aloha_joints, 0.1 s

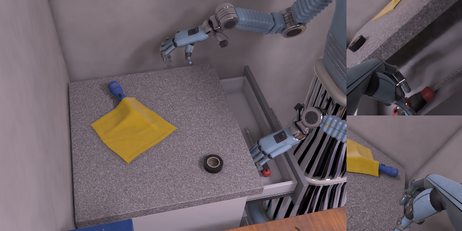R joints 7 25 0 110 9 -69 23, 519 -300 962, 0 0 -100, 98 -20 0, 60, tips 16 51 128, 25 127 127, 6 127 127, -11 128 122, -28 131 106. L joints -7 28 -55 111 -25 -64 66, 288 68 779, -17 0 -98, -98 0 17, 38, tips 16 -62 127, 25 -116 128, 7 -117 128, -12 -117 123, -28 -119 106. Torso joints 533. Camera 773 812 1935, -13 -65 -75, -98 20 0
[-0.116, 0.482, -0.954, 1.935, -0.438, -1.124, 1.147, 0.35, 0.016, -0.062, 0.127, 0.025, -0.116, 0.128, 0.007, -0.117, 0.128, -0.012, -0.117, 0.123, -0.028, -0.119, 0.106, 0.114, 0.439, -0.001, 1.926, 0.162, -1.200, 0.395, 0.55, 0.016, 0.051, 0.128, 0.025, 0.127, 0.127, 0.006, 0.127, 0.127, -0.011, 0.128, 0.122, -0.028, 0.131, 0.106, 0.533]

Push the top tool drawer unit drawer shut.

[-0.128, 0.507, -0.945, 2.097, -0.404, -1.246, 1.082, 0.16, 0.016, -0.072, 0.127, 0.025, -0.104, 0.128, 0.007, -0.104, 0.128, -0.012, -0.105, 0.123, -0.028, -0.107, 0.106, 0.114, 0.439, -0.002, 1.926, 0.161, -1.199, 0.395, 0.55, 0.016, 0.050, 0.128, 0.025, 0.127, 0.127, 0.006, 0.127, 0.127, -0.011, 0.128, 0.122, -0.028, 0.131, 0.107, 0.533]
